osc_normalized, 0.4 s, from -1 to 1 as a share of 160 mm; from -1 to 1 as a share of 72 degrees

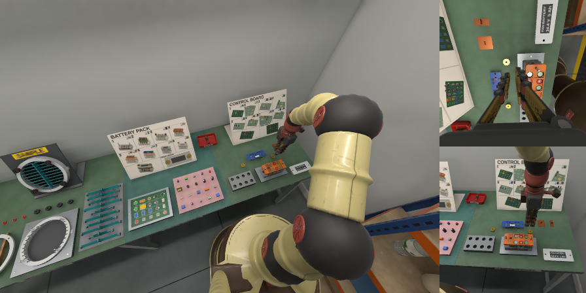R 541 -186 129, -1 0 -100, -96 -28 1, 13. Base. Camera 48 186 938, 55 -3 -83, -5 -100 0

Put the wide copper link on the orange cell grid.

[0.410, -0.233, -0.137, 0.005, 0.000, -0.007, 0.80, 0.000, 0.000, 0.000]
